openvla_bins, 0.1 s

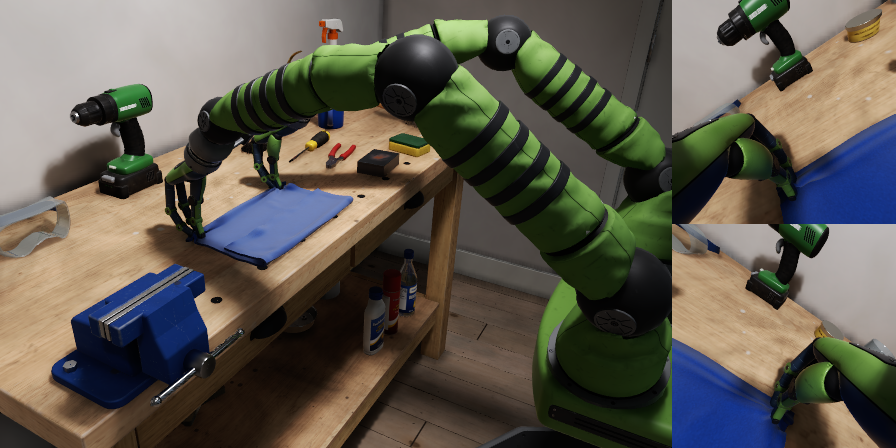R -139 -94 1344, 2 90 43, -88 -19 44, 0, tips 13 28 146, 22 41 143, 5 42 143. L -267 8 1137, 2 90 43, 87 19 -45, 0, tips 13 -27 146, 21 -41 143, 4 -42 143. Camera 1414, 1 -90 -45

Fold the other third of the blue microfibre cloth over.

132 121 121 128 128 128 0 128 128 128 128 128 128 128 128 128 133 121 122 128 128 128 0 128 128 128 128 128 128 128 128 128
